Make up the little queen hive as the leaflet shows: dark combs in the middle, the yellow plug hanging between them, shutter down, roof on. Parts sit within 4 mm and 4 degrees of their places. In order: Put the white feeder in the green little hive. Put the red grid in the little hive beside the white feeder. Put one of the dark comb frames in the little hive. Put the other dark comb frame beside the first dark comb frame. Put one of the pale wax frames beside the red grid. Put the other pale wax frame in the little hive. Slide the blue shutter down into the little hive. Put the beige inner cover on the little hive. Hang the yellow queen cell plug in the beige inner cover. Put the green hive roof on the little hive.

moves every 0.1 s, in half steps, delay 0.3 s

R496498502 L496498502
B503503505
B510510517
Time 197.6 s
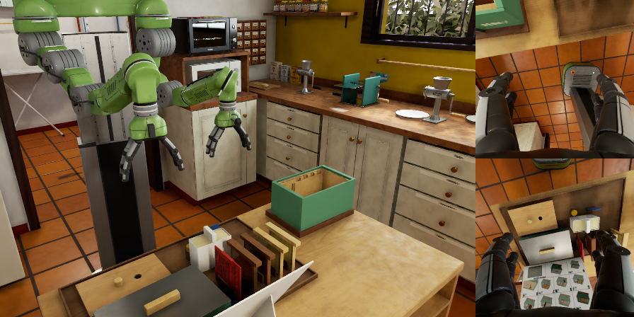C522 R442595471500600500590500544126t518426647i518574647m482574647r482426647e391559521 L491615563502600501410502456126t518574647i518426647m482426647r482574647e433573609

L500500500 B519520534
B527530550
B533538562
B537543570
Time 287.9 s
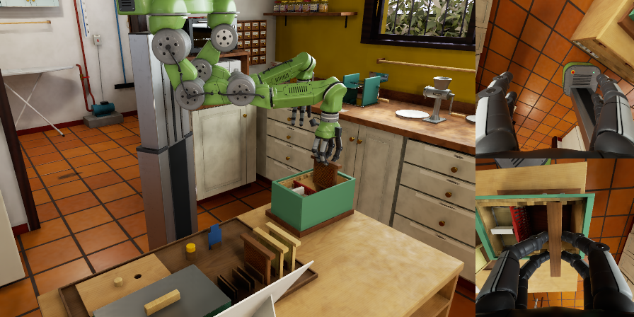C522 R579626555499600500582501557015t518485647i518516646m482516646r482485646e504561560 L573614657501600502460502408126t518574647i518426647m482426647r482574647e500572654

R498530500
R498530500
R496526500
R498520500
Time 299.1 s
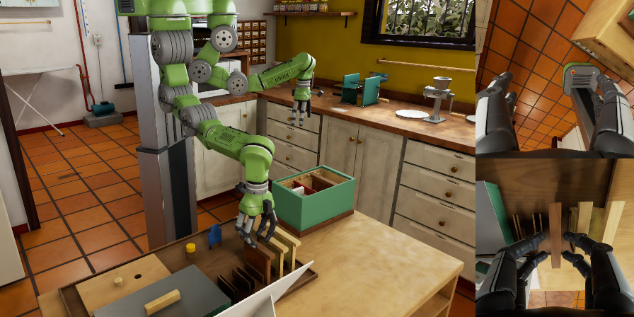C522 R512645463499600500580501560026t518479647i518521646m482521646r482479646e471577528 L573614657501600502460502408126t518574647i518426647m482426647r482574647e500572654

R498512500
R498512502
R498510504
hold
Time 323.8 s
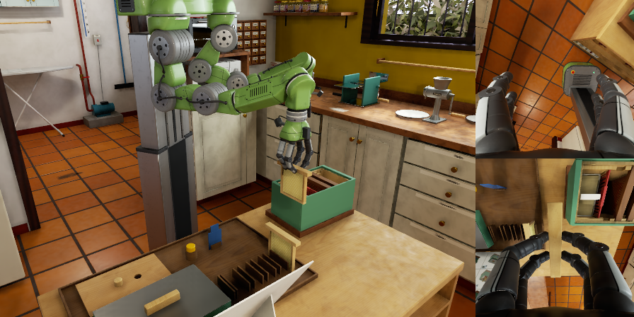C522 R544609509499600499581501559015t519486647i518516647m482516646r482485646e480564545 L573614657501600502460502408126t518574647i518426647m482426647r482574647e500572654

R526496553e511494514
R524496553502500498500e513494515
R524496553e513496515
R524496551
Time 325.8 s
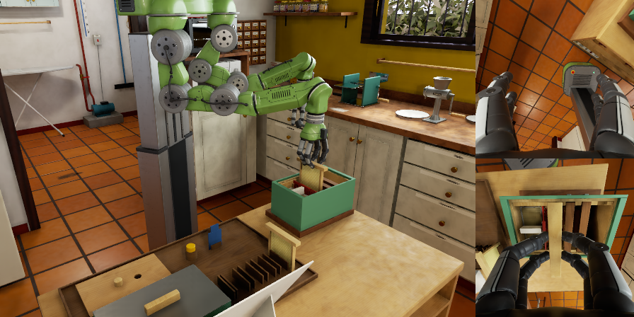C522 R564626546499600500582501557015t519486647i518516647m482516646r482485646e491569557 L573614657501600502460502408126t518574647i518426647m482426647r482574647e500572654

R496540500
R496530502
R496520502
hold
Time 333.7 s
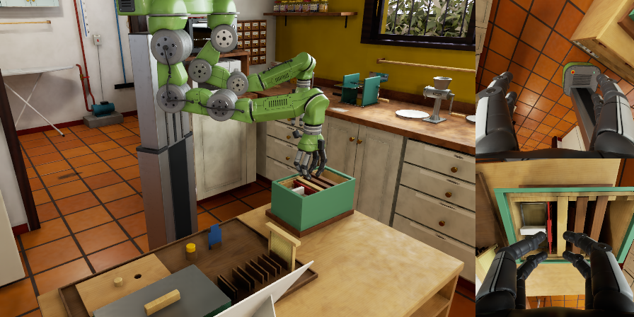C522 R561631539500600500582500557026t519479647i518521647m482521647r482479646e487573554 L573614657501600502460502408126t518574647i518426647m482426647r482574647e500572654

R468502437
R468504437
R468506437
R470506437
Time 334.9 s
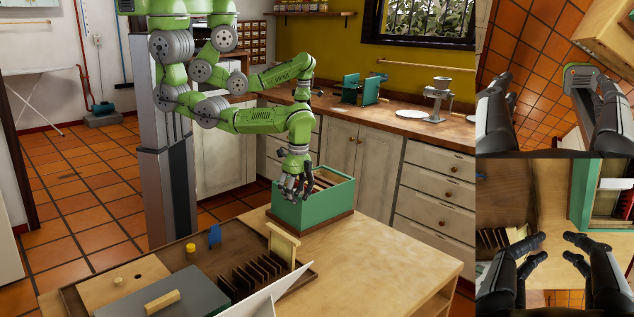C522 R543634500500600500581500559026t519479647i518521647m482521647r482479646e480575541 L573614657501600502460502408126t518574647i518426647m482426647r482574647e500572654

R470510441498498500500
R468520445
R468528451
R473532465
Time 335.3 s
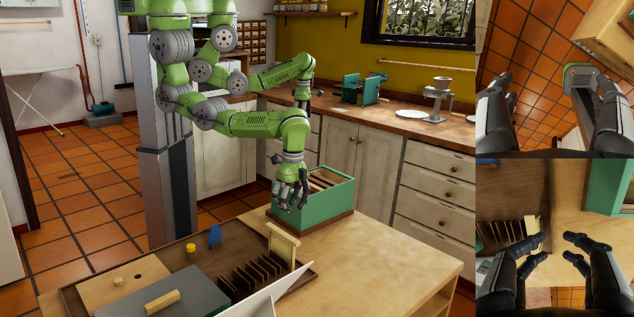C522 R537635487500600501581500559026t519479647i518521647m482521647r482479646e479575536 L573614657501600502460502408126t518574647i518426647m482426647r482574647e500572654

R483532479
R490526492
R496520496
hold
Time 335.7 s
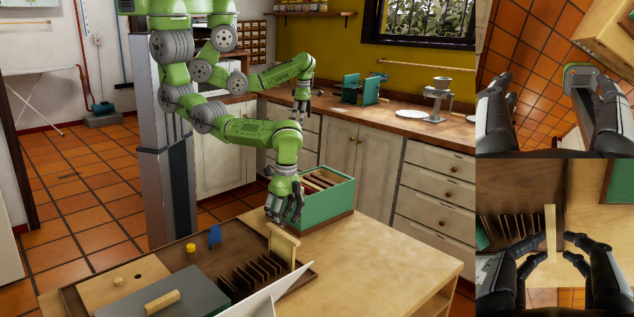C522 R531642478499600500580500560026t519479647i518521647m482521647r482479646e478577532 L573614657501600502460502408126t518574647i518426647m482426647r482574647e500572654

R498502502
hold
hold
hold
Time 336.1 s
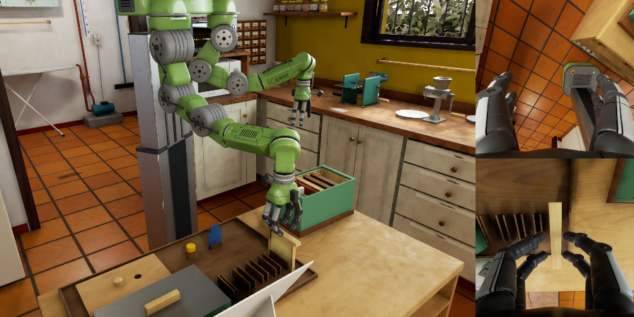C522 R531644477499600500580500560026t519479647i518521647m482521647r482479646e478578532 L573614657501600502460502408126t518574647i518426647m482426647r482574647e500572654

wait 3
R500498502
hold
hold
R498500502
hold
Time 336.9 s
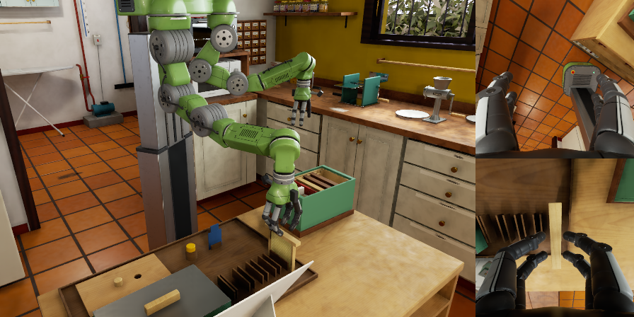C522 R531644477500600500580501560026t519479647i518521647m482521647r482479646e478579532 L573614657501600502460502408126t518574647i518426647m482426647r482574647e500572654

hold
R498502502
R498506500
R498510500
R498512500
R498512502
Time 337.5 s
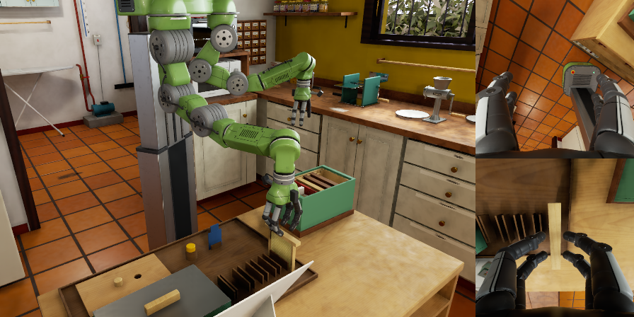C522 R531645477499600500580501560026t519479647i518521647m482521647r482479646e478579532 L573614657501600502460502408126t518574647i518426647m482426647r482574647e500572654

R498510500
R500508500
R498506500
hold
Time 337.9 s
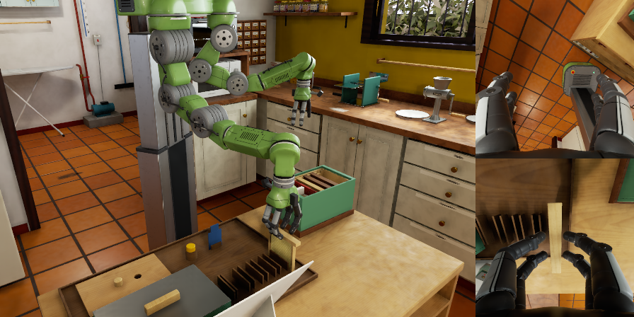C522 R531648477499600500580501560026t519479647i518521647m482521647r482479646e478580532 L573614657501600502460502408126t518574647i518426647m482426647r482574647e500572654

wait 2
Rt500506500i500494500m500495500r500504500
hold
Rt500506500i500494500m500495500r500504500
Rt500501500i500499499m500495500r500505500
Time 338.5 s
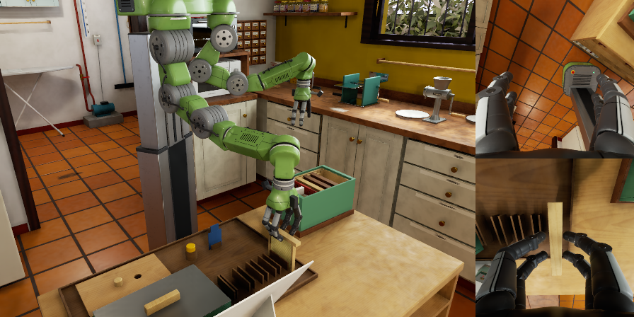C522 R531649477499600500580501560026t519479647i518521647m482521647r482480646e478580532 L573614657501600502460502408126t518574647i518426647m482426647r482574647e500572654

Ri500499499m500499500
Rt500504499i500494498m500496499r500503499
Rt500508497i500488496m500491496r500507497
Rt500511496i500484494m500486494r500512495
Rr500513495
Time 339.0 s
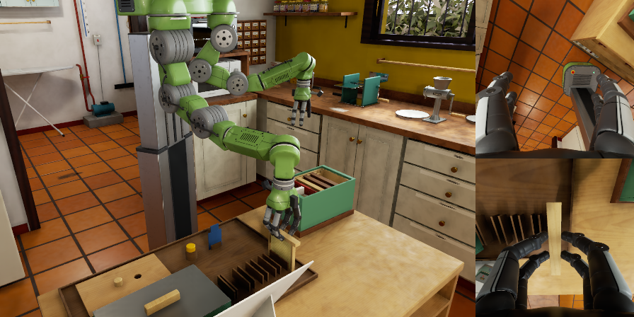C522 R531649477500600500580501560017t519484647i518517647m482517647r482484647e478580532 L573614657501600502460502408126t518574647i518426647m482426647r482574647e500572654

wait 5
R498490502e502502500
R498482502e500500500
R498472502e500496500
R500462502
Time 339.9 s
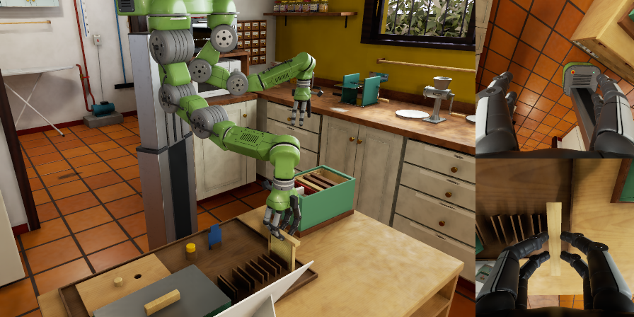C522 R531648477499600500580501560015t519485647i518516647m482516646r482484646e478580532 L573614657501600502460502408126t518574647i518426647m482426647r482574647e500572654

R500452502
R500446502
R498442502
R498442502
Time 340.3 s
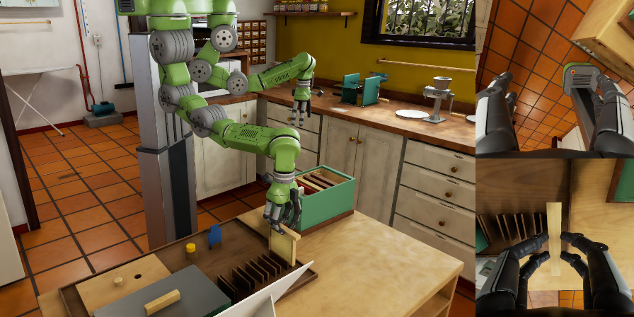C522 R531641477500600499580501560015t519485647i518516647m482516646r482484646e478578532 L573614657501600502460502408126t518574647i518426647m482426647r482574647e500572654

R498442500
R498442500
R500438500
R500440502
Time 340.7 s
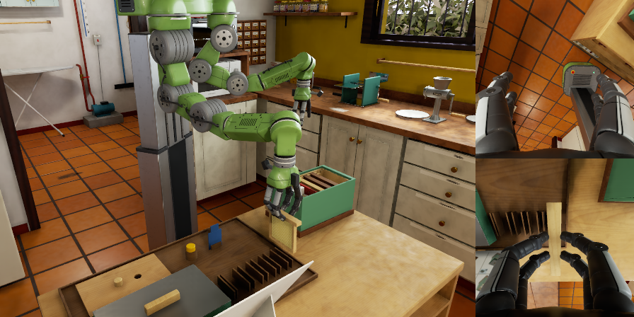C522 R531630477500600499580501560015t519485647i518516647m482516646r482484646e478574532 L573614657501600502460502408126t518574647i518426647m482426647r482574647e500572654

R500440504
R500444506
R503452514
R511466524
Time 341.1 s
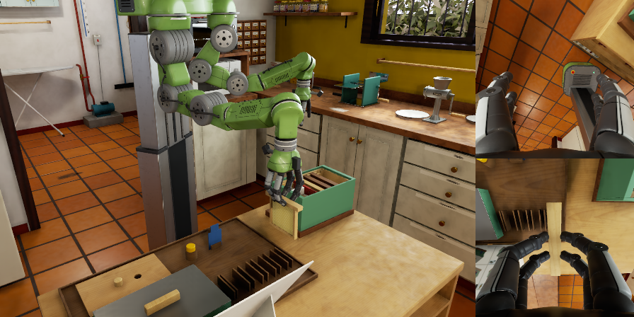C522 R531618477500600499580500560015t519485647i518516647m482516646r482484646e479568532 L573614657501600502460502408126t518574647i518426647m482426647r482574647e500572654

R519482537
R524492543
R528496547
R530496549
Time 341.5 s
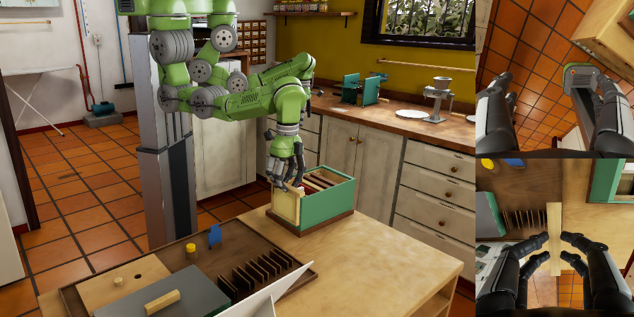C522 R534611482500600499580501560015t519485647i518516647m482516646r482484646e480564533 L573614657501600502460502408126t518574647i518426647m482426647r482574647e500572654

R530496551502502500500
R530496551
R530496551
R530494549e513500517
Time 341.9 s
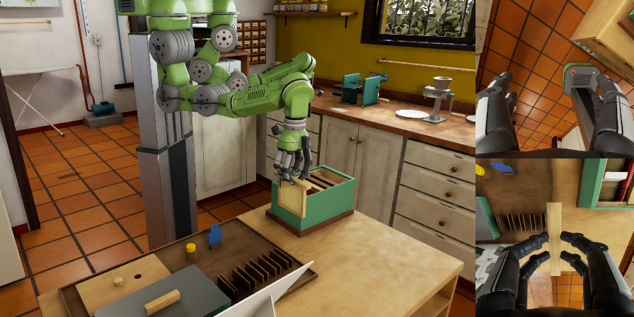C522 R540610491499600500580501559015t519485647i518516647m482516646r482484646e482563537 L573614657501600502460502408126t518574647i518426647m482426647r482574647e500572654

R530496549e515500515
R532496549e515498515
R532496549e515494515
R530496549e517494515
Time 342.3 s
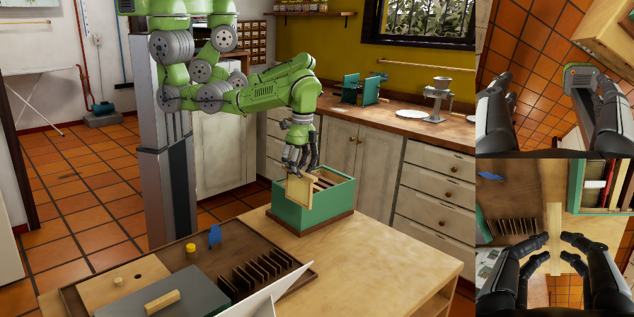C522 R547609501499600500581501559015t519485647i518516647m482516646r482484646e484562541 L573614657501600502460502408126t518574647i518426647m482426647r482574647e500572654

R528496549e515496517
R528496551
R528498551500502498500
R528498551t500511495i500486495r500513494
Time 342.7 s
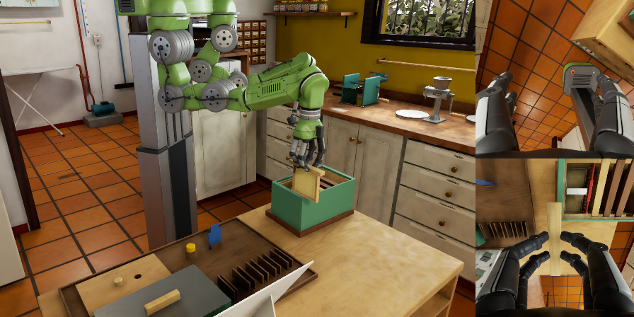C522 R554609511499600500581501559015t519485647i518516647m482516646r482484646e488561544 L573614657501600502460502408126t518574647i518426647m482426647r482574647e500572654

R528498551
R530496551
R530496549
R530500547
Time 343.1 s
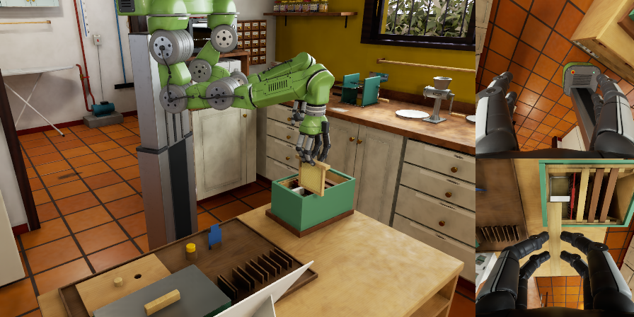C522 R561609523500600500581500558015t519485646i518516647m482516646r482485646e491560548 L573614657501600502460502408126t518574647i518426647m482426647r482574647e500572654

R528496547
R528496549
R528494551
R528494551
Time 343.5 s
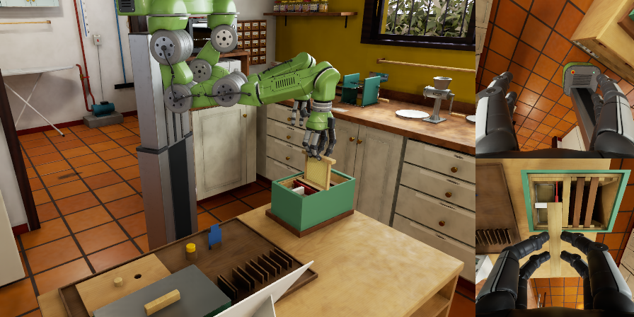C522 R567609532499600500581501558015t519485646i518516647m482516646r482485646e495558551 L573614657501600502460502408126t518574647i518426647m482426647r482574647e500572654

R528494549
R530496549500502500500
R530496549
R528494549
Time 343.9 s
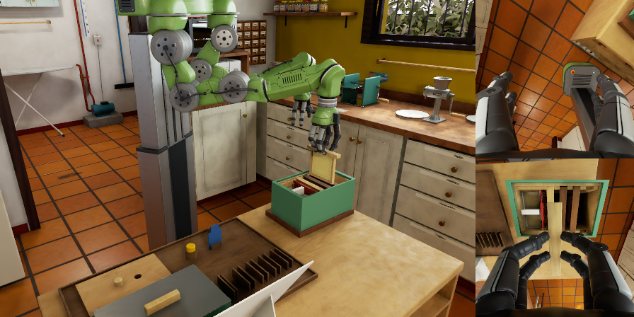C522 R574608542499600500581501558015t519485646i518516647m482516646r482485646e500556555 L573614657501600502460502408126t518574647i518426647m482426647r482574647e500572654

R526494547e527502519 Le502498500
R526496547e529506519
R526502545e527502519
R525508539e525496517
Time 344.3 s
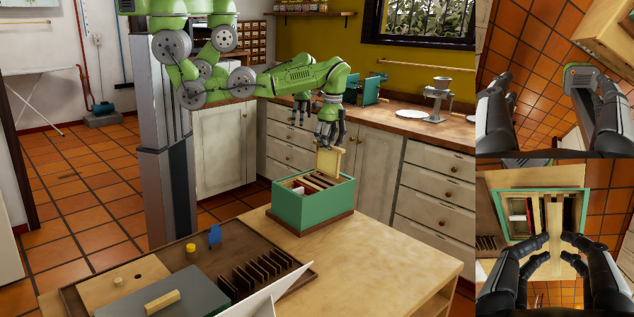C522 R581607552499600500582501558015t519485646i518516647m482516646r482485646e506554559 L573614657501600502460502408126t518574647i518426647m482426647r482574647e500572654

R517522529e518508511 Le504500500
R507538516e508516506
R500550504e502528502 Le502498500
R498554498
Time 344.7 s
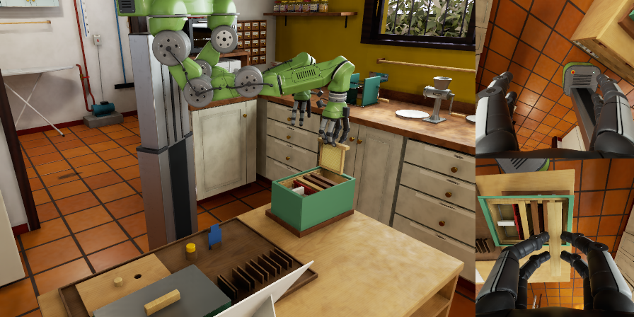C522 R586609560499600500582501558015t519485646i518516647m482516646r482485645e511554562 L573614657501600502460502408126t518574647i518426647m482426647r482574647e500572654

R496556498
R496558500
R496558500
R496556500
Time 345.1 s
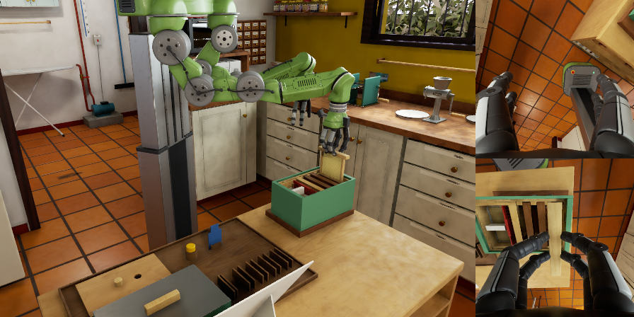C522 R587621561499600500582501558015t519485646i518516647m482516646r482485645e512559562 L573614657501600502460502408126t518574647i518426647m482426647r482574647e500572654

R496548500
R496540500
R496530500
R496520498
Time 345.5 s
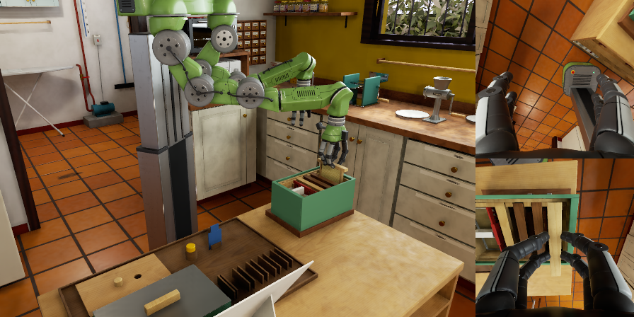C522 R586632561499600500582501558015t519485646i518516647m482516646r482485645e512564562 L573614657501600502460502408126t518574647i518426647m482426647r482574647e500572654

R496508498
hold
hold
R498498500
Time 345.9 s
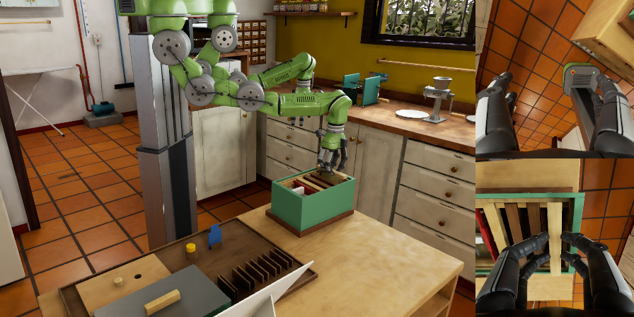C522 R586637561499600500582501558015t519485646i518516647m482516646r482485645e512566562 L573614657501600502460502408126t518574647i518426647m482426647r482574647e500572654

Rt500510497m500486495r500512496
hold
hold
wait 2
R494498498
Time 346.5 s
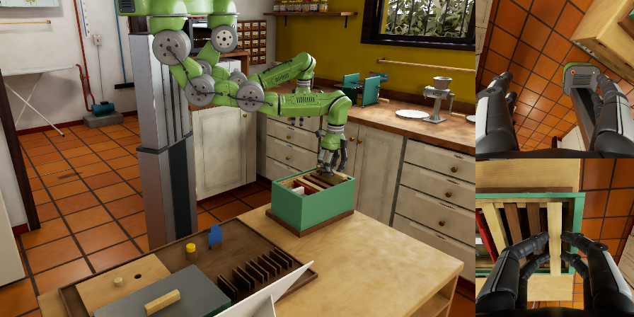C522 R586637561499600500582501558015t519485647i518516647m482516646r482485646e512566562 L573614657501600502460502408126t518574647i518426647m482426647r482574647e500572654

hold
hold
hold
hold
R498498500
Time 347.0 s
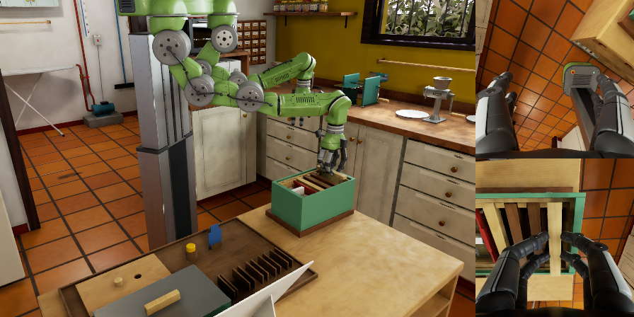C522 R586637561499600500582501558015t519485647i518516647m482516646r482485646e511567562 L573614657501600502460502408126t518574647i518426647m482426647r482574647e500572654

R498500500
hold
R498502500
R500502498500502498500
R498502498
R498502498
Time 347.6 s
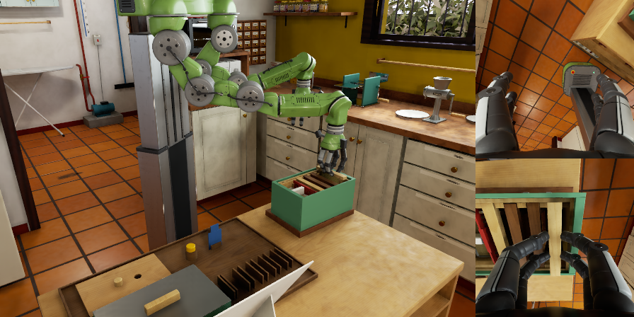C522 R586638561499600500582501558015t519485647i518516647m482516646r482485646e512566562 L573614657501600502460502408126t518574647i518426647m482426647r482574647e500572654

R498502500
R498502500
R496502498
R496502498
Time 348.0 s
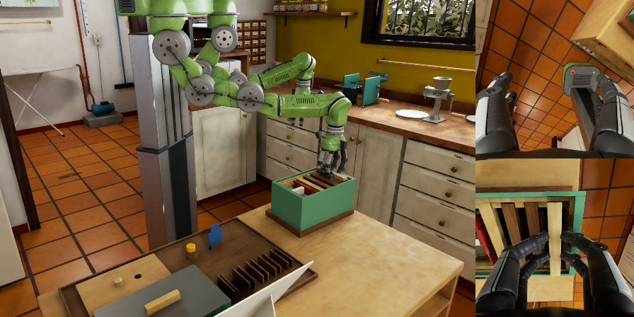C522 R587639561500600500582500557015t519485647i518516647m482516646r482485646e512567562 L573614657501600502460502408126t518574647i518426647m482426647r482574647e500572654

hold
hold
hold
hold
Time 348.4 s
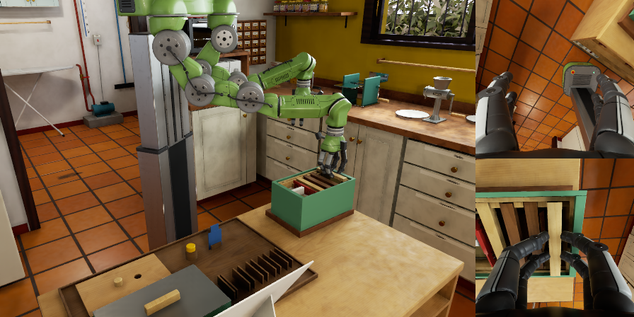C522 R587639561500600500582500557015t519485647i518516647m482516646r482485646e512567562 L573614657501600502460502408126t518574647i518426647m482426647r482574647e500572654

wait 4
R496500500
hold
R496500500
R496500500
hold
R496500498
hold
hold
